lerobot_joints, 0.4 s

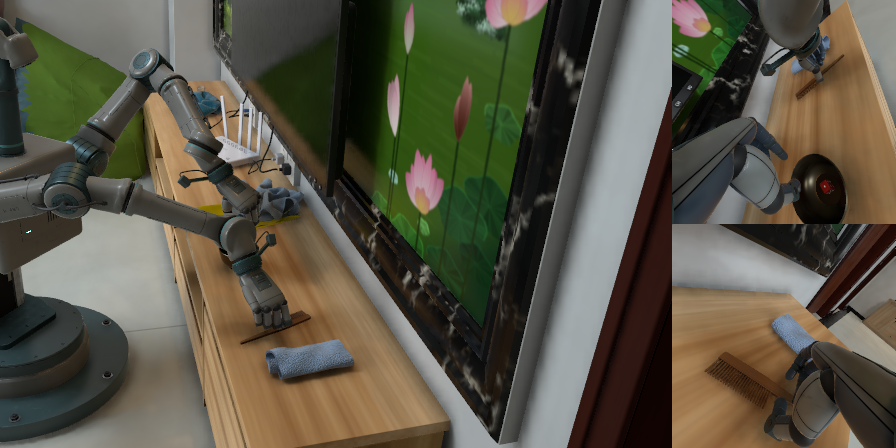R joints 115 -18 22 45 -36 -58 94, 725 29 377, 6 10 -99, 89 -46 1, 12, tips 18 26 103, 18 69 105, 6 36 87, -9 31 78, -19 33 70. L joints 165 42 21 119 82 52 -150, 531 227 474, 3 20 -98, -99 16 0, 13, tips 15 -25 122, 15 -71 123, 7 -36 86, -9 -31 78, -18 -32 69. Torso joints 209. Camera 1298 -1118 1256, -33 84 -44, 91 40 8
{"right_j1.pos": 115.2, "right_j2.pos": -17.5, "right_j3.pos": 22.3, "right_j4.pos": 45.1, "right_j5.pos": -36.0, "right_j6.pos": -57.6, "right_j7.pos": 94.5, "right_grip.pos": 12, "right_thumb_x.pos": 17.5, "right_thumb_y.pos": 26.0, "right_thumb_z.pos": 103.5, "right_index_x.pos": 17.7, "right_index_y.pos": 69.3, "right_index_z.pos": 105.1, "right_middle_x.pos": 6.3, "right_middle_y.pos": 35.9, "right_middle_z.pos": 86.6, "right_ring_x.pos": -8.8, "right_ring_y.pos": 31.1, "right_ring_z.pos": 78.3, "right_little_x.pos": -18.6, "right_little_y.pos": 32.6, "right_little_z.pos": 70.4, "left_j1.pos": 165.2, "left_j2.pos": 41.9, "left_j3.pos": 20.5, "left_j4.pos": 119.4, "left_j5.pos": 81.5, "left_j6.pos": 52.0, "left_j7.pos": -149.5, "left_grip.pos": 14, "left_thumb_x.pos": 14.9, "left_thumb_y.pos": -24.9, "left_thumb_z.pos": 121.9, "left_index_x.pos": 15.1, "left_index_y.pos": -70.6, "left_index_z.pos": 122.8, "left_middle_x.pos": 6.7, "left_middle_y.pos": -36.2, "left_middle_z.pos": 85.9, "left_ring_x.pos": -8.9, "left_ring_y.pos": -30.8, "left_ring_z.pos": 78.1, "left_little_x.pos": -18.0, "left_little_y.pos": -32.4, "left_little_z.pos": 69.5, "t1.pos": 208.9}

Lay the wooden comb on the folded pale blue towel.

{"right_j1.pos": 114.9, "right_j2.pos": -17.6, "right_j3.pos": 22.1, "right_j4.pos": 45.2, "right_j5.pos": -36.1, "right_j6.pos": -57.3, "right_j7.pos": 94.6, "right_grip.pos": 12, "right_thumb_x.pos": 17.4, "right_thumb_y.pos": 25.8, "right_thumb_z.pos": 103.6, "right_index_x.pos": 17.6, "right_index_y.pos": 69.5, "right_index_z.pos": 105.1, "right_middle_x.pos": 6.2, "right_middle_y.pos": 36.0, "right_middle_z.pos": 86.7, "right_ring_x.pos": -8.9, "right_ring_y.pos": 31.1, "right_ring_z.pos": 77.2, "right_little_x.pos": -17.7, "right_little_y.pos": 32.5, "right_little_z.pos": 70.4, "left_j1.pos": 165.3, "left_j2.pos": 42.1, "left_j3.pos": 20.9, "left_j4.pos": 118.9, "left_j5.pos": 82.3, "left_j6.pos": 52.2, "left_j7.pos": -150.9, "left_grip.pos": 14, "left_thumb_x.pos": 14.8, "left_thumb_y.pos": -25.0, "left_thumb_z.pos": 121.9, "left_index_x.pos": 15.1, "left_index_y.pos": -70.7, "left_index_z.pos": 122.8, "left_middle_x.pos": 5.7, "left_middle_y.pos": -36.2, "left_middle_z.pos": 86.9, "left_ring_x.pos": -9.0, "left_ring_y.pos": -30.7, "left_ring_z.pos": 77.1, "left_little_x.pos": -17.9, "left_little_y.pos": -32.7, "left_little_z.pos": 70.5, "t1.pos": 208.9}
